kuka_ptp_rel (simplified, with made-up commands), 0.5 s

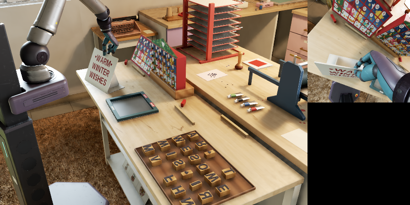R joints -8 37 16 92 -21 48 57, 519 175 176, -45 18 -88, 81 -34 -48, 0, tips 16 39 123, 23 50 125, 6 44 69, -10 40 61, -21 40 55. Torso joints 738. Base. Camera -396 -1256 788, 58 66 -49, 74 -67 -3

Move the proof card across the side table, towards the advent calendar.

PTP_REL {A1 -2.10, A2 -3.41, A3 -1.36, A4 4.54, A5 -2.14, A6 -3.76, A7 3.60}
SET_thumb({thumb_x 1.4, thumb_y 0.9, thumb_z -0.3})
SET_middle({middle_x 0.0, middle_y 0.1, middle_z -4.4})
SET_ring({ring_x 0.1, ring_y 0.9, ring_z -3.7})
SET_little({little_x -0.7, little_y 0.5, little_z -2.5})
